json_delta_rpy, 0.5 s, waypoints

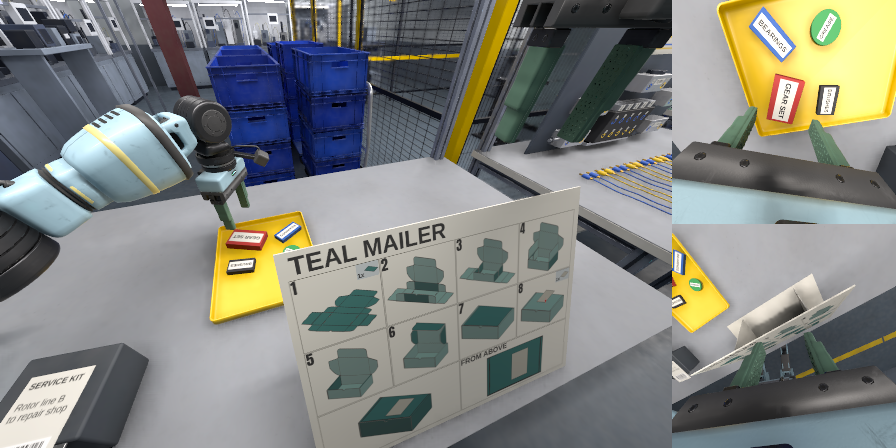R 452 -203 358, 0 0 -100, 1 -100 0, 55. L 640 232 101, -1 0 -100, -100 9 1, 73. Base. Head 0 41. Camera 225 -1 432, 75 0 -66, 0 -100 0

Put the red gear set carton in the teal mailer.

{"right": {"position": {"x": -0.5, "y": 0.7, "z": 0.3}}, "left": {"position": {"x": 1.4, "y": -0.5, "z": -19.2}, "rotation": {"roll": 0.0, "pitch": -0.4, "yaw": -0.2}}, "base": {"forward": 0.0, "left": 0.1, "turn_left": 0.0}}
